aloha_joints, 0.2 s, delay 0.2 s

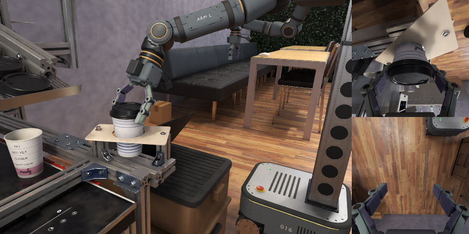R joints 18 25 83 25 -102 -3, 504 -374 805, 0 0 -100, 0 100 0, 106. L joints 9 52 45 29 -50 55, 383 767 753, 11 51 -85, -98 21 0, 92. Torso joints 719. Camera -35 1218 957, 49 -81 -32, -85 -52 2
[0.153, 0.916, 0.788, 0.505, -0.872, 0.965, 0.87, 0.316, 0.445, 1.446, 0.429, -1.773, -0.056, 1.00, 0.719]

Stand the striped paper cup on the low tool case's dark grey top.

[0.106, 0.954, 0.857, 0.542, -0.906, 0.994, 0.82, 0.315, 0.446, 1.446, 0.431, -1.772, -0.056, 1.00, 0.720]
